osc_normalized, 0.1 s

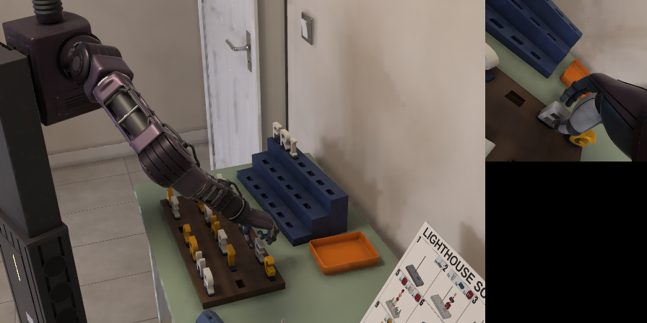R 324 -405 79, 5 -2 -100, 93 -36 5, 30, tips 13 18 105, 20 61 105, 6 61 105, -8 34 56, -18 33 50. Base. Camera -541 -1447 1063, 54 69 -48, 77 -64 -4

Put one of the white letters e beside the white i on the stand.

[0.000, 0.000, 0.000, 0.000, 0.000, 0.000, 0.28, 0.000, 0.015, 0.000, 0.000, -0.016, 0.000, 0.000, -0.016, 0.000, 0.000, 0.000, 0.000, 0.000, 0.000, 0.000, 0.000, 0.000, 0.000]
